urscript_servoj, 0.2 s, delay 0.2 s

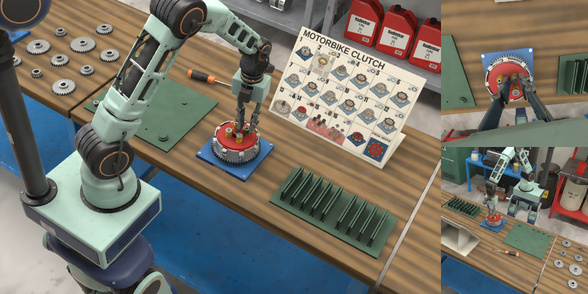R joints 23 29 10 107 -7 45 -17, 488 -120 999, 0 0 -100, 15 -99 0, 24. Torso joints 430. Base. Camera -550 -662 2113, 59 36 -72, 56 -83 5
servoj([0.4006, 0.5044, 0.1808, 1.8647, -0.1270, 0.7806, -0.3054])
rq_move(210)
set_torso([0.430])
set_base([0.000, 0.000, 0.0000])

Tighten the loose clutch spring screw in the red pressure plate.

servoj([0.5954, 0.5337, 0.4252, 1.8686, -0.2982, 0.7978, -1.0757])
set_base([0.000, 0.000, -0.0001])
